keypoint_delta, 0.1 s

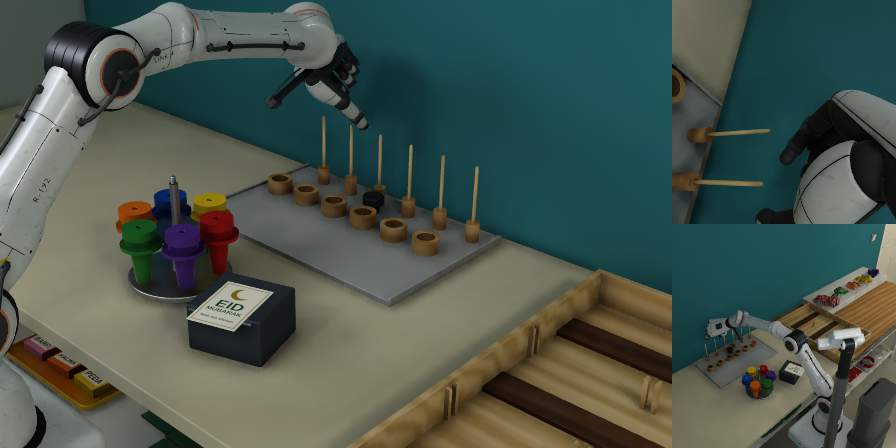R 28 603 1699, 56 76 33, -41 -9 91, 38, tips 22 26 177, 22 107 178, 9 62 105, -14 57 94, -30 55 84. Base. Camera 779, 0 44 90, 100 0 0

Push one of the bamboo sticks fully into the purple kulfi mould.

R499504500499500505503501496t500506500i500494500m500500499r500500500l500500500 B500500500
